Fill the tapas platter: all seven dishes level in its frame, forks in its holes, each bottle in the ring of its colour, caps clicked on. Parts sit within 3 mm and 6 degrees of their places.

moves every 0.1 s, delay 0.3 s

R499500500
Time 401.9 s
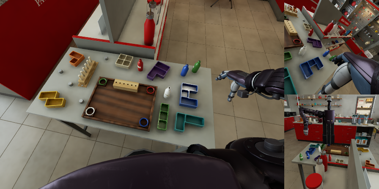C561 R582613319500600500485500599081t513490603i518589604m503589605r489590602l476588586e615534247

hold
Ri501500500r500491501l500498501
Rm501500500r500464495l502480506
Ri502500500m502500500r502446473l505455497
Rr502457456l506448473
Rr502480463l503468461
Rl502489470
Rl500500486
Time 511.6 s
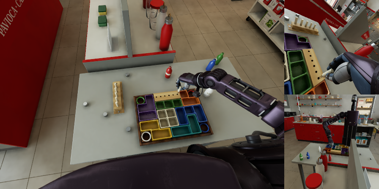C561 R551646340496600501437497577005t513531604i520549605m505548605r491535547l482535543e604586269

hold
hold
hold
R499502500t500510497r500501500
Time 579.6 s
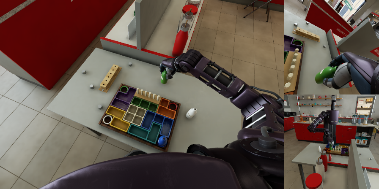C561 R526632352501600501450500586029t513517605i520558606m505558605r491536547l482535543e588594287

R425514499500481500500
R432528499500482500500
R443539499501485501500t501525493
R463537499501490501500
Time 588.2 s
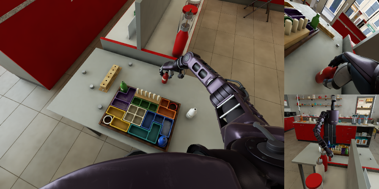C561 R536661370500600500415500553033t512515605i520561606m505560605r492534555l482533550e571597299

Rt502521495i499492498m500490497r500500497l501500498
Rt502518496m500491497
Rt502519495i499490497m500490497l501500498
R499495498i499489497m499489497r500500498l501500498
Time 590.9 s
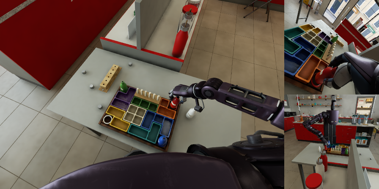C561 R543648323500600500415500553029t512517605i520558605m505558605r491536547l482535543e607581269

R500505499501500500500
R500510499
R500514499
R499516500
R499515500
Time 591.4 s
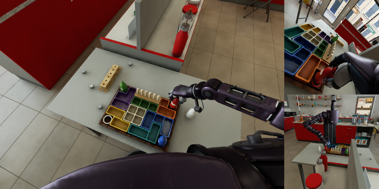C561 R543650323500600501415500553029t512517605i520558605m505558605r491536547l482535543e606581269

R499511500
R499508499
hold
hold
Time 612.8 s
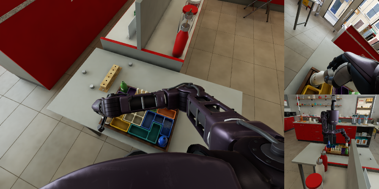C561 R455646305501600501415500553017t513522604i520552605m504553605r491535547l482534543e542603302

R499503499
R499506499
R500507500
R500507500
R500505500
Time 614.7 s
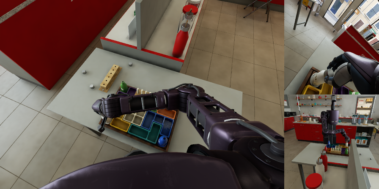C561 R455647305501600501415500553018t513522604i520551605m504553605r491535547l482534543e542603302

R500504500
hold
R499500499
hold
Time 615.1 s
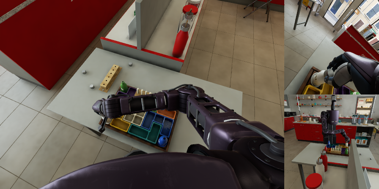C561 R455648305501600501415500553018t513522604i520551605m504553605r491535547l482534543e542604301

hold
Rt501509498i499496499m500495498
Rt501500500i500499500m500499500
Rt500498500i500502500m500502500
Rt500496500i500504500m500504500
Rt500491500i500513500m500512500r500500501l500500501
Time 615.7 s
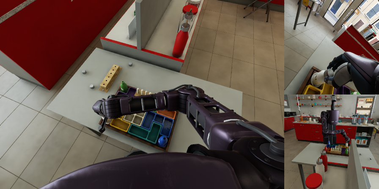C561 R455649305501600501415500553019t513521604i520552605m504553605r491535547l482534543e542604301

Rt500489500i500515500m500514500l501498502
Rt500493500i500511500m501510500r500499505l500499504
Rt500498500r500499504
Rl500500502
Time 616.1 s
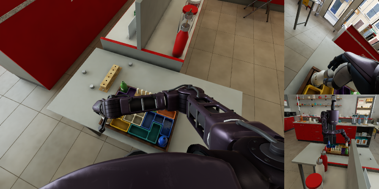C561 R455649305501600501415500553038t513513604i520563605m504564605r491535548l482534544e542604301

Rr500500502l500500501
Rl500500501
Rr500500502l500500502
Rr500500502
hold
Rr500500502l501500501
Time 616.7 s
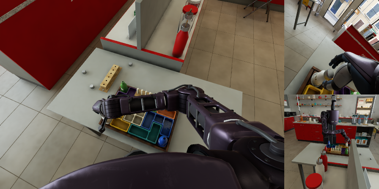C561 R455649305501600501415500553044t513511604i520568605m505568605r491534553l481533548e542604301

R500499500r500500501
R500493500e501494505
R501485501500499500500
R507481505500498500500
R517481512499496500500
R534488524499494500500
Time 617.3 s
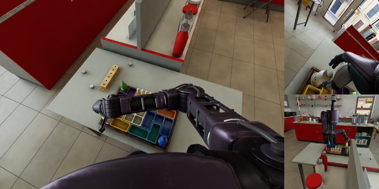C561 R455647305501600501415500553044t513511604i520568605m505568605r492534555l482533550e542603302

R548495535499491500500
R554501540500490500500
R552504539500490500500e549470504
R538507528500493500500e533477502
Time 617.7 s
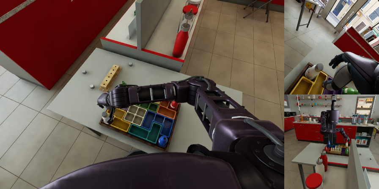C561 R467641313501600500411501546044t513511604i520568605m505568605r492534555l482533550e555595306

R522507517500496500500
R509505507500498500500
hold
hold
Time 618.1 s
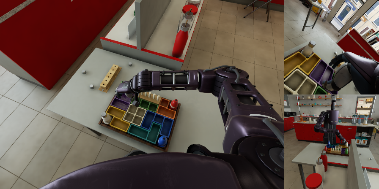C561 R482643325500600500407500537044t513511604i520568605m505568605r492534555l482533550e569586307

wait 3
R498500498
hold
hold
R499500499
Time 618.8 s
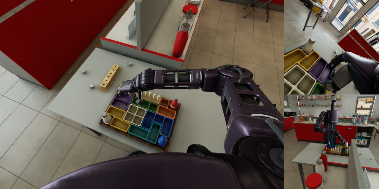C561 R483644326500600500407500536044t513511604i520568605m505568605r492534555l482533550e570586307

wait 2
B501502500
B504508497
B509518494
B514529490
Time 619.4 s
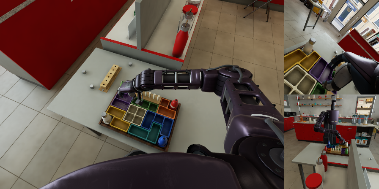C561 R483644325500600500407500536044t513511604i520568605m505568605r492534555l482533550e569586307

B519539487
B523547484
B526553482
B529558479
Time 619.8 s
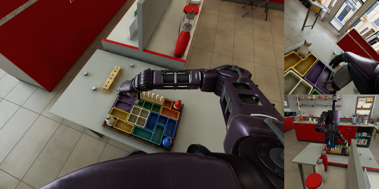C561 R482644326500600500407500536044t513511604i520568605m505568605r492534555l482533550e569586307

B531561478
B532564478
B531562479
B530560479
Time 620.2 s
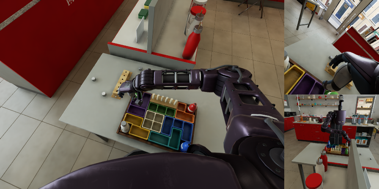C561 R483644326500600500407500536044t513511604i520568605m505568605r492534555l482533550e568586308

B528557480
B525552482
B522545484
B519538487
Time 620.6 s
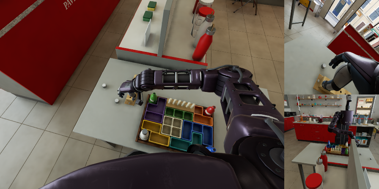C561 R483644325500600500407500536044t513511604i520568605m505568605r492534555l482533550e570586307

B514528491
B509518494
hold
hold
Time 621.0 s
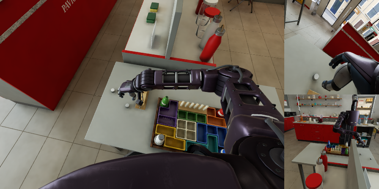C561 R484644325500600500407500536044t513511604i520568605m505568605r492534555l482533550e572586306

hold
hold
hold
hold
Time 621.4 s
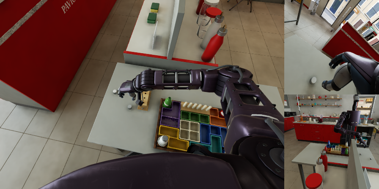C561 R483644325500600500407500536044t513511604i520568605m505568605r492534555l482533550e570586307

hold
hold
hold
hold
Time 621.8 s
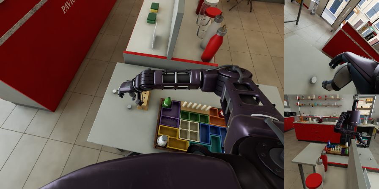C561 R483644325500600500407500536044t513511604i520568605m505568605r492534555l482533550e570586307

hold
hold
hold
R499501499
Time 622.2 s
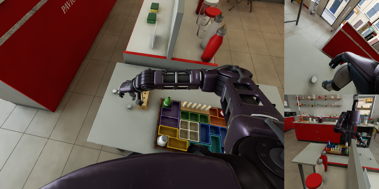C561 R483644326500600500407500536044t513511604i520568605m505568605r492534555l482533550e569586307

R499505499
R498517499500499500500
R498530499
R498541499
R498544499
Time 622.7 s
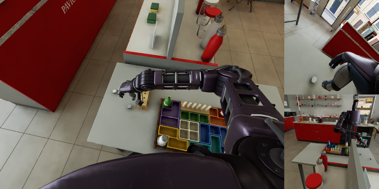C561 R483645326500600500407500536044t513511604i520568605m505568605r492534555l482533550e569587307

R499535499
R499522499
R500509499
hold
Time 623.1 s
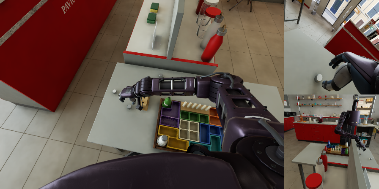C561 R483660325500600500406500535044t513511604i520568605m505568605r492534555l482533550e565594304

R499500499
hold
hold
hold
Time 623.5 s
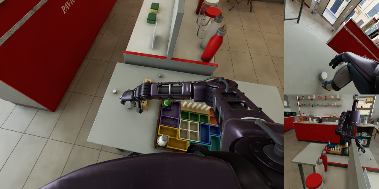C561 R483664325500600500406500535044t513511604i520568605m505568605r492534555l482533550e565596303

hold
R499499500
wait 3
R500504499
R500508499
R499515499
R499519499
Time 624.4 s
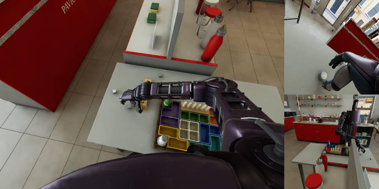C561 R482664326500600500406500535044t513511604i520568605m505568605r492534555l482533550e564595303

R499519499
R500513499
R499506499
hold
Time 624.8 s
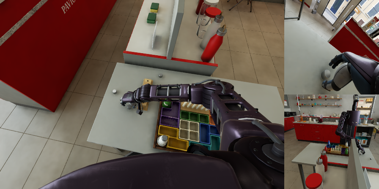C561 R483671325500600500406500535044t513511604i520568605m505568605r492534555l482533550e562598301

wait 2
Rt500505500i500495500m500495500
R500500500
Rt500505500i500495500m500495500
Rt500504500i500495500m500495500
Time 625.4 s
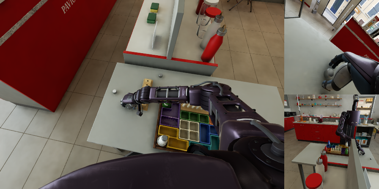C561 R483673325500600500406500535044t513511604i520568605m505568605r492534555l482533550e562599301

R499500499t500504500i500495500m500495500
Rt500504500i500495500m500495500
Rt500504500i500495500m500495500
Rt500504500i500495500m500495500
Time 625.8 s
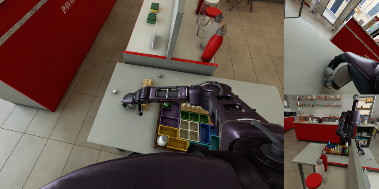C561 R483673325500600500406500535032t513517604i520561605m505561605r492534555l482533550e562599301

Rt500504500i500495500m500495500
Rt500501500i500495500m500495500
Rt500504499i499499499m500498499
Rt501512497i499496499m500496498r500500498l500500499
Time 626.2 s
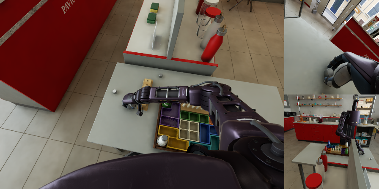C561 R483673325500600500406500535022t513521604i520555605m505555605r492534555l482533550e562599301

Rt501520494i498494497m499494496l500500498
Rt501520494i499491497m499492496r500500497
Ri499490497m499490496l501500498
R499498499r500500498l501501498
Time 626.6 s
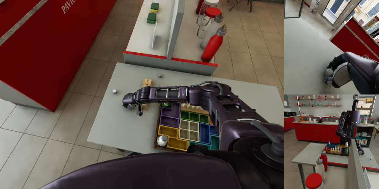C561 R483673325500600500406500535020t513521604i520554605m505554605r492534555l482533550e562599301

R500493499r500500498
R503484500r500500498l500500498
R514470500t501513497i498494499m501493498r500500498l500500498
R528457501r500500498e536470506
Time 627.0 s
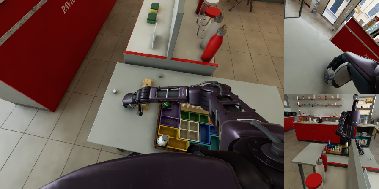C561 R483673325500600500406500535018t513523604i520553605m504553605r492534552l483534547e562599301

R544449501t501514496i499493498r500501498l500500498e549460502
R556446501t502517495i499492497m499492496r500501498l500501498
R561448500t502519494i499491497m499491496
R563451500m499490496r500501499
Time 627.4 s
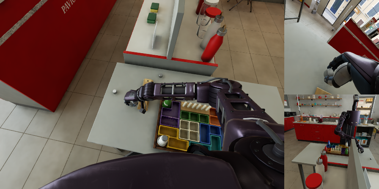C561 R490660326500600501407500535019t513522604i520553606m506554605r492534549l482534545e575589302

R563464500m500491496
R562478501t502519494
R555495501
R544506501
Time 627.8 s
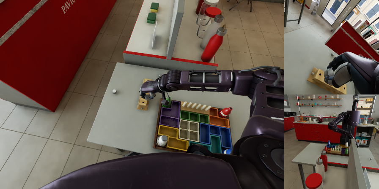C561 R513641326500600501407499536018t513522604i520553605m505553605r492535548l482535543e595572295

R527513500t502516495i498493497m500492497r499501499
R512512500t501513496i499494498m500493497
R503508500
hold
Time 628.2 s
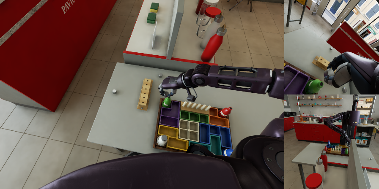C561 R531639327500600500406499535018t513523604i520553605m505553605r492535547l482535543e603566287

R499501500500500499500
hold
hold
R499499499
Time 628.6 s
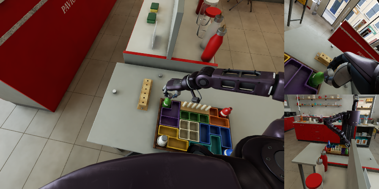C561 R535642327500600500406500535018t513522604i520553605m506553605r491536547l482535543e604567286

R499500499
R499502499
R498505499
R498508499
R498509499
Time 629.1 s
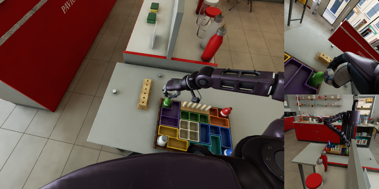C561 R535642327500600500406500535018t513522604i520553605m506553605r491536547l482535543e603567286

R499507499
R499504499
R499502499
hold
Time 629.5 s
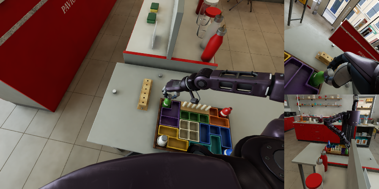C561 R535645327500600500406500535018t513522604i520553605m506553605r491536547l482535543e603568286

hold
hold
R499501499
R499503499
